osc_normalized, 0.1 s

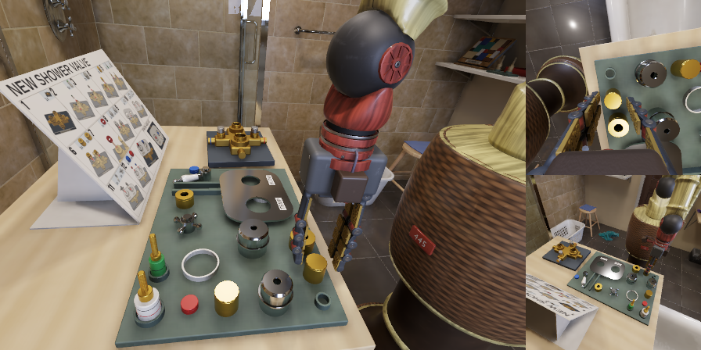R 459 48 68, 0 0 -100, 99 -17 0, 48. Camera 631 310 372, -23 -83 -51, -97 22 8

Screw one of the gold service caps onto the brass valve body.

[-0.005, 0.000, -0.031, -0.001, 0.002, 0.006, 0.34]
